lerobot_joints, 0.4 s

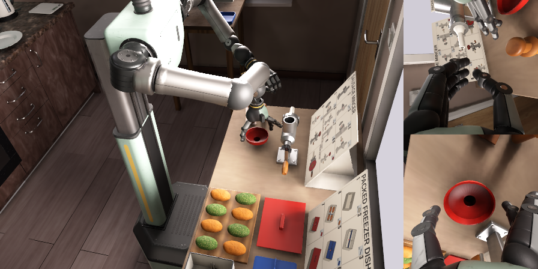R joints 76 -2 -107 84 -73 -14 139, 425 69 55, 2 -2 -100, 80 61 0, 122, tips 0 -70 145, 23 100 131, 0 69 147, -23 103 129. L joints -13 77 -37 118 12 6 51, 474 248 163, 70 -62 -35, -27 23 -94, 5, tips 0 13 145, 23 -11 147, 0 -11 147, -23 -11 146. Torso joints 835. Base. Camera 613 -1110 1154, -26 69 -67, 96 25 -11
{"right_j1.pos": 75.7, "right_j2.pos": -1.7, "right_j3.pos": -106.7, "right_j4.pos": 83.8, "right_j5.pos": -73.1, "right_j6.pos": -13.6, "right_j7.pos": 138.6, "right_grip.pos": 96, "right_thumb_x.pos": 0.0, "right_thumb_y.pos": -70.5, "right_thumb_z.pos": 145.1, "right_index_x.pos": 23.0, "right_index_y.pos": 100.1, "right_index_z.pos": 131.4, "right_middle_x.pos": 0.0, "right_middle_y.pos": 68.7, "right_middle_z.pos": 147.0, "right_ring_x.pos": -23.0, "right_ring_y.pos": 102.8, "right_ring_z.pos": 128.7, "left_j1.pos": -12.7, "left_j2.pos": 77.1, "left_j3.pos": -36.8, "left_j4.pos": 118.5, "left_j5.pos": 11.6, "left_j6.pos": 6.2, "left_j7.pos": 51.3, "left_grip.pos": 4, "left_thumb_x.pos": 0.0, "left_thumb_y.pos": 12.6, "left_thumb_z.pos": 144.9, "left_index_x.pos": 23.0, "left_index_y.pos": -11.0, "left_index_z.pos": 146.8, "left_middle_x.pos": 0.0, "left_middle_y.pos": -10.5, "left_middle_z.pos": 146.7, "left_ring_x.pos": -23.0, "left_ring_y.pos": -10.7, "left_ring_z.pos": 146.4, "t1.pos": 834.8, "forward.pos": 0.0, "left.pos": 0.0, "turn_left.pos": 0.0}

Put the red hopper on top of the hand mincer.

{"right_j1.pos": 75.5, "right_j2.pos": -1.9, "right_j3.pos": -108.3, "right_j4.pos": 83.1, "right_j5.pos": -71.4, "right_j6.pos": -13.4, "right_j7.pos": 138.2, "right_grip.pos": 96, "right_thumb_x.pos": 0.0, "right_thumb_y.pos": -70.4, "right_thumb_z.pos": 145.2, "right_index_x.pos": 23.0, "right_index_y.pos": 102.8, "right_index_z.pos": 128.8, "right_middle_x.pos": 0.0, "right_middle_y.pos": 68.7, "right_middle_z.pos": 147.0, "right_ring_x.pos": -23.0, "right_ring_y.pos": 102.8, "right_ring_z.pos": 128.6, "left_j1.pos": -12.7, "left_j2.pos": 77.0, "left_j3.pos": -36.8, "left_j4.pos": 118.5, "left_j5.pos": 11.6, "left_j6.pos": 6.2, "left_j7.pos": 51.2, "left_grip.pos": 5, "left_thumb_x.pos": 0.0, "left_thumb_y.pos": 12.7, "left_thumb_z.pos": 145.3, "left_index_x.pos": 23.0, "left_index_y.pos": -11.1, "left_index_z.pos": 147.0, "left_middle_x.pos": 0.0, "left_middle_y.pos": -10.7, "left_middle_z.pos": 146.9, "left_ring_x.pos": -23.0, "left_ring_y.pos": -11.6, "left_ring_z.pos": 146.9, "t1.pos": 834.7, "forward.pos": 0.0, "left.pos": 0.0, "turn_left.pos": 0.0}
